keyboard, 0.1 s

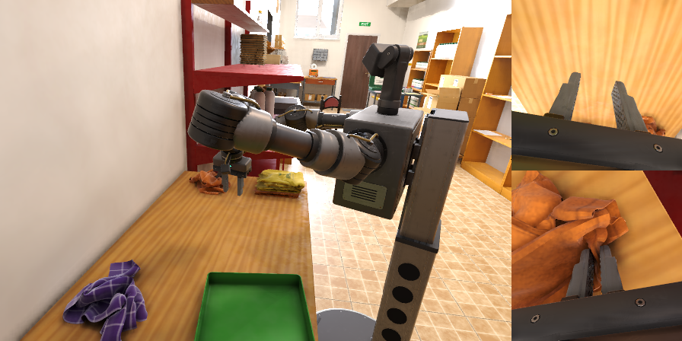R -158 585 1422, -45 87 22, 42 -2 91, 10. L -56 417 906, 2 98 21, -93 -6 36, 40. Base. Camera 1414, 2 36 93, 100 -4 0

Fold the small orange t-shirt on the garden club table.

R> a1 x3
